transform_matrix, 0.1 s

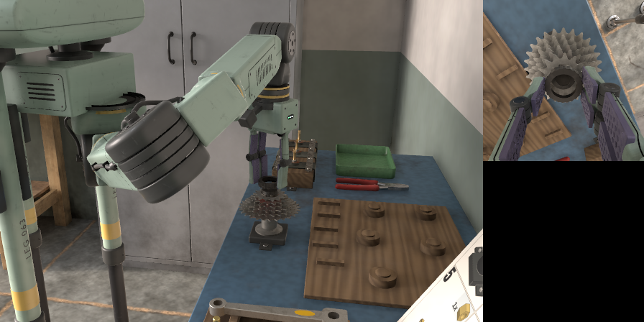R 503 97 121, 0 0 -100, -94 35 0, 42. Base. Camera 733 -738 459, -31 89 -34, 95 33 0
matrix: -0.353 -0.936 0.001 0.503 -0.936 0.353 0.004 0.097 -0.004 0.000 -1.000 0.121; gripper: 0.042
base: 0.000 0.000 0.000

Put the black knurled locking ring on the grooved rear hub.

matrix: -0.354 -0.935 0.002 0.503 -0.935 0.354 0.004 0.097 -0.005 0.000 -1.000 0.116; gripper: 0.032
